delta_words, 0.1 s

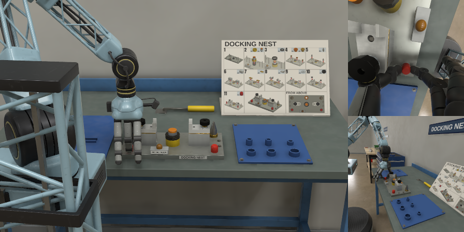R -156 717 1416, 0 100 1, 5 1 -100, 16, tips 0 -21 174, 30 94 176, 0 19 177, -30 108 170. Base. Camera 750, 0 40 92, 100 1 0

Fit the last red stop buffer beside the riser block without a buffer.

R up 2 close 15t500519492i500500500m500471486r500500499 B500500500
